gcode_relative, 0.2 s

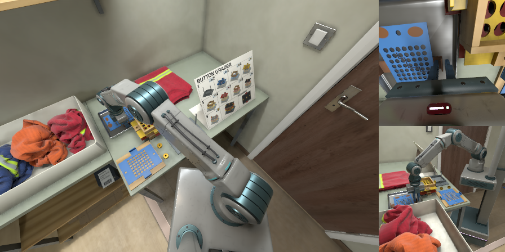R 405 566 20, 0 0 -100, -72 -69 0, 15. Base. Head 6 57. Camera -7 157 703, 54 5 -84, 10 -100 0

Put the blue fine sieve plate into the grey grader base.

G91 G1 X0.2 Y-0.5 Z8.4
